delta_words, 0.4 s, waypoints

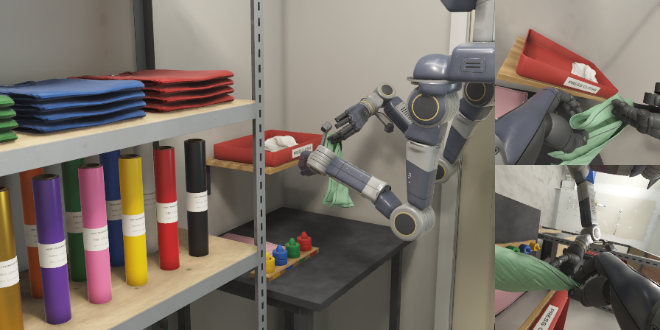R 267 360 1937, -84 53 7, -9 0 -100, 0, tips 17 37 126, 25 51 125, 9 51 128, -10 43 56, -22 42 51. L 232 432 1909, 57 34 75, 80 0 -60, 30, tips 15 -24 124, 23 -70 125, 6 -69 125, -10 -40 66, -21 -39 60. Base. Camera 1490, 0 22 97, 100 2 0

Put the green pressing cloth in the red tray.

R right 0t501528489i496490496m496486492r500500500l501499501 L close 14t500494500i500507500m500510500r499500500l500500500
